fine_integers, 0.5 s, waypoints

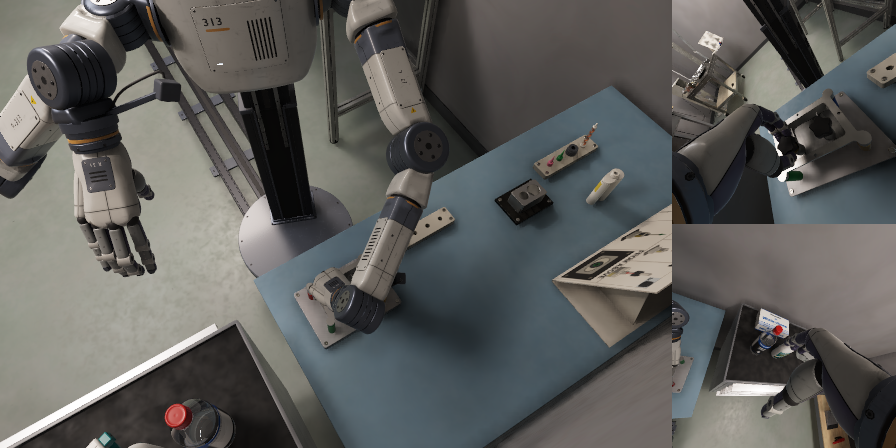R 544 -154 551, 0 0 -100, 100 0 0, 96, tips 15 -12 123, 21 106 124, 4 106 125, -13 107 122, -28 104 102. L 530 105 109, 1 -1 -100, 91 40 0, 24, tips 16 -29 124, 24 -68 125, 6 -68 124, -10 -43 56, -22 -42 51. Base. Camera 907 81 1156, -47 4 -88, 15 99 -4
54402,-15444,55069,22214,22207,-11,9600,1496,-1196,12309,2111,10564,12424,395,10617,12530,-1254,10668,12163,-2814,10435,10223,52958,10548,10880,17076,26238,-24,2424,1617,-2867,12385,2371,-6800,12470,640,-6781,12433,-1027,-4288,5615,-2186,-4184,5114,0,0,0

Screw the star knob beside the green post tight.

54395,-15436,55068,22216,22213,0,9600,1493,-1192,12310,2112,10562,12425,393,10616,12531,-1256,10666,12164,-2815,10434,10224,52871,10503,10782,18861,25082,68,968,1535,-4872,11685,2231,-5916,12286,616,-6026,12150,-1063,-4244,5573,-2130,-4140,5138,4,-11,4
